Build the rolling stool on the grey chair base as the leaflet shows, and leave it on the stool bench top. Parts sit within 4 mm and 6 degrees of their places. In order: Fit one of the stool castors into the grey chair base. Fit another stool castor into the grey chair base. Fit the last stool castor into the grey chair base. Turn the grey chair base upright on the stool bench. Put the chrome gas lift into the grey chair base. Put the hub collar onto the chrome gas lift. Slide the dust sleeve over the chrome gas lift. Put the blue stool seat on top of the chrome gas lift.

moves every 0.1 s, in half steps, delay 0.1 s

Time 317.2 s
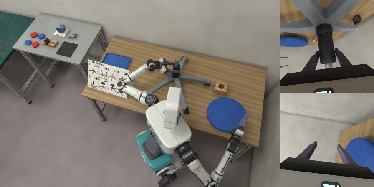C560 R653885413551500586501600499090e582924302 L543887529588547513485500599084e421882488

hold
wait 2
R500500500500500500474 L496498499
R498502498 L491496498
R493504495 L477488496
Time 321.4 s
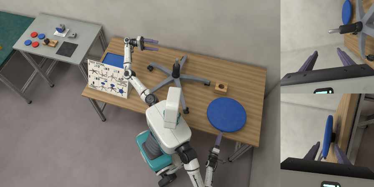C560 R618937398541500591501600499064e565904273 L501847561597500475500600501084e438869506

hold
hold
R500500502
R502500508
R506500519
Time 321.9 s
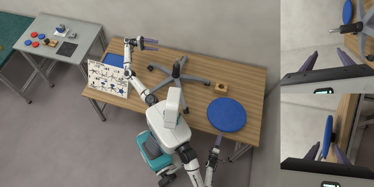C560 R618937398541501591501600499064e565904273 L501847562597500475500600500084e439869507

R512502530
R518502537
R518500541
R517500544
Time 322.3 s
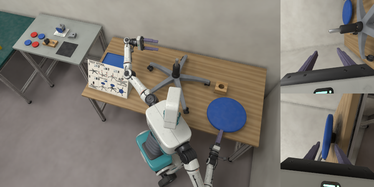C560 R621937405541500591501600499064e566913279 L501847562597500475500600500084e438869507

R519500543
R521500543
R523500542
R520500541
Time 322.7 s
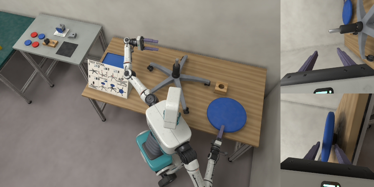C560 R625937413541500591501600499064e567919285 L500847562597500475500600500084e438869507

R516500540
R513500534
R514502530
R511500524
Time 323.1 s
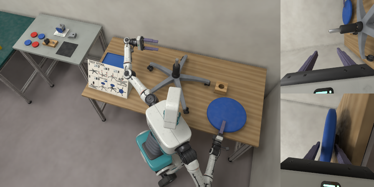C560 R628937422541500591501600499064e569925294 L500847562597500475500600500084e438869507

R510500518
R506500511
R503500506
hold
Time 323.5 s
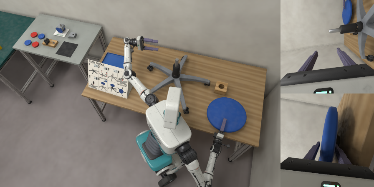C560 R631937427541501591501600499064e571928298 L501847562597500475500600500084e438869507

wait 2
R500500500500500500460
R500500500500500500460
R500500500500500500460
hold
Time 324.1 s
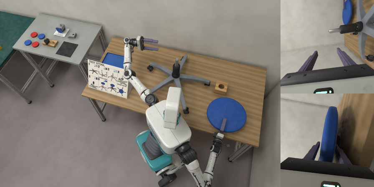C560 R631937427541501591501600499048e571928298 L500847562597500475500600500084e438869507

R500498500500500500460
R500498500500500500490
R500498500500500500490
R500498500500500500490
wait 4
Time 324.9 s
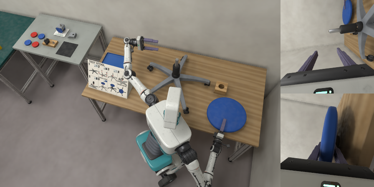C560 R631937427541501591500600499046e571928298 L501847562597500475500600500084e438869507

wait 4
R500496500
hold
hold
hold
R500494500
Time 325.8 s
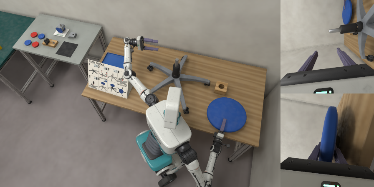C560 R631937427541501591500600499046e571928298 L501847562597500475500600500084e438869507

R500492500
R500488500
R500484498
R500478498
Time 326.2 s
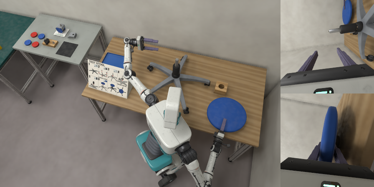C560 R631936427541503591499600497046e570928298 L501847562597500475500600500084e438869507

R498472500
R498464502
R498460502
R498458502
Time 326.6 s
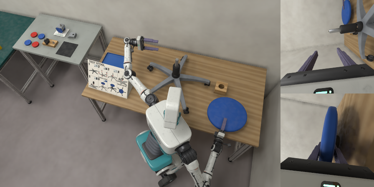C560 R631932426541505591499600496046e568930299 L501847562597500475500600500084e438869507

R498460502
R498462502
R498466502
R498470502
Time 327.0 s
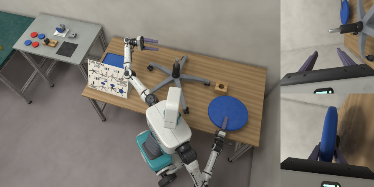C560 R631926426541504591499600496046e567931300 L501847562597500475500600500084e439869507

R498474502
hold
R498488500
hold
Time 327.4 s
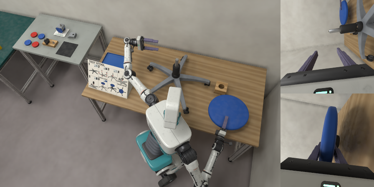C560 R631924427541504591499600496046e566931301 L501847562597500475500600500084e439869507

hold
R498490500509500496500
hold
R498490500
R498488502
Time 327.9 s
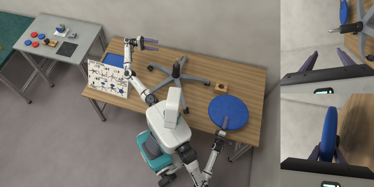C560 R631924427541503591499600498046e567931300 L501847562597500475500600500084e438869507

R496482503509500494500
R496476503
R498466502509500496500
R498452502509500496500
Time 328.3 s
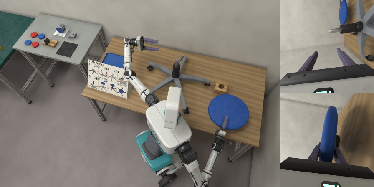C560 R631922427541502591500600498046e567931301 L501847562597500475500600500084e438869507

R496438503511498494500
R494432503513498493500
R494428503
R491426506509498496500
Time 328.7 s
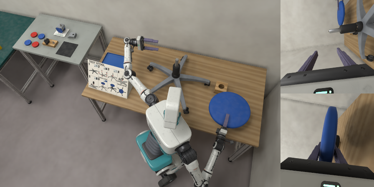C560 R631912427540499592501600500046e567932303 L501847562597500475500600500084e438869507

R484422511511496494500
R481424516511494494500
R477430519509494496500
R474432521509492496500e532496530
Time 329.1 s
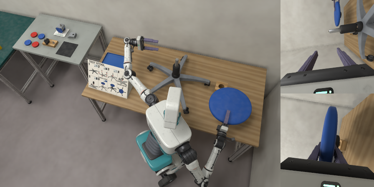C560 R628897429538498593501600502046e570934309 L501847562597500475500600500084e438869507

R470432524509490496500
R470434524507490496500
R470434522507492496500
R470436522509492494500
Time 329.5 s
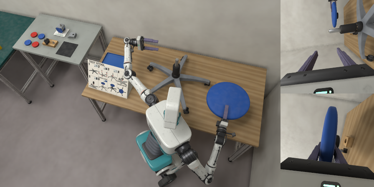C560 R622883434531499595501600501047e581932318 L501847562597500475500600500084e439869507

R470436522509490494500
R470436524507490496500
R470434524510492498500
R470434524510492498500
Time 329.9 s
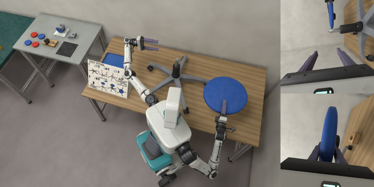C560 R616872439525498597502600501046e587929325 L501847562597500475500600500084e439869507

R472434524509490496500
R472432524507490496500
R470432524507492496500
R468434525510492498500
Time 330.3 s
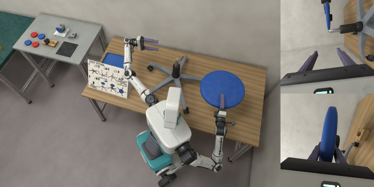C560 R609858445518499598501600501046e598921339 L501847562597500475500600500084e439869507

R469436527510490498500
R470436526508490498500
R471438528510490498500
R469446530510490498500
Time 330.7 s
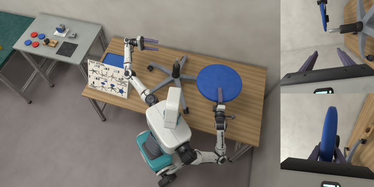C560 R603845451510498599501600502046e604912351 L501847562597500475500600500084e439869507

R466456533508490498500
R459466539508488498500
R454474544508486498500
R454478546508486498500
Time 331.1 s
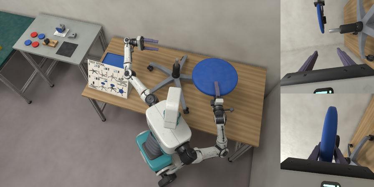C560 R596839459503498600502600502046e606907358 L501847562597500475500600500084e439869507

R456480547508488498500
R455482550508486500500
R453482550508486500500
R453482550508486500500
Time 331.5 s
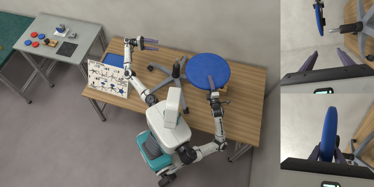C560 R585836471490498599502600502046e603902370 L501847562597500475500600500084e439869507

R454480548508486500500
R454482544508486500500
R454484544508488500500
R454484548506486501500
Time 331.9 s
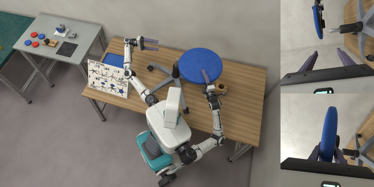C560 R576834481480498598502600503046e601899376 L501847562597500475500600500084e439869507

R455484550506486501500
R455488550509488502500
R454490548509488502500
R454490546507486503500e481480528
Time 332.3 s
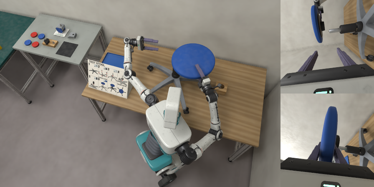C560 R566832492470498595502600503046e597894385 L501847562597500475500600500084e439869507

R456492543507486503500e496468519
R456496543509488502500e503464514
R460500545507490503500
R462496544507490503500e488468523
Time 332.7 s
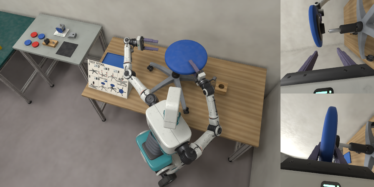C560 R555833503459498591502600503046e596887390 L501847562597500475500600500084e438869506

R461496542507488503500e492464520
R468496537507490503500e488470521
R479496527505496505500
R487492517507498505500e492490510
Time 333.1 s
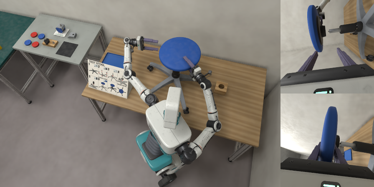C560 R546834514450499586503600503046e593878395 L501847562597500475500600500084e438869507

R493492507
R499492504
hold
R500490498505498507500e502498502
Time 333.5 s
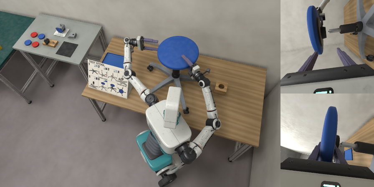C560 R544835516449498586502600503046e592876396 L501847562597500475500600500084e438869506

Re504498497
R502492500507502507500e500506500 Le503504504
R500492498e498510502
Re495514505
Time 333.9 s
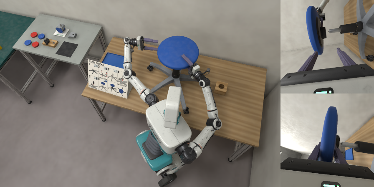C560 R544834516449497586500600503046e593874395 L501847562597500475500600500084e439869507

Re493510505
R500490498507500505500e497508505
Re495508505
R500492498e497510505
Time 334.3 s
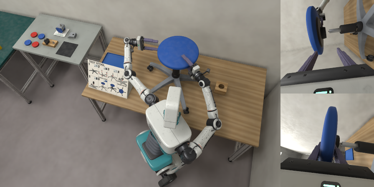C560 R544834516449497586500600503046e593874395 L501847562597500475500600500084e439870507

R499492496507500505500e497510505
Re493510505
R500490498e495510505
Re493510505
